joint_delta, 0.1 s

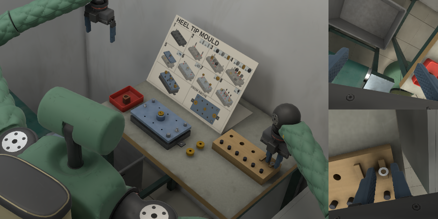R joints 89 73 -77 123 -83 101 -115, 610 -389 52, 0 0 -100, -24 -97 0, 25. L joints 102 64 -79 103 100 -109 40, 719 438 184, 1 0 -100, 0 -100 0, 110. Torso joints 461. Camera -594 -631 1283, 65 37 -66, 54 -84 6

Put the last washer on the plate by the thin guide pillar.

R500500500500501501500503
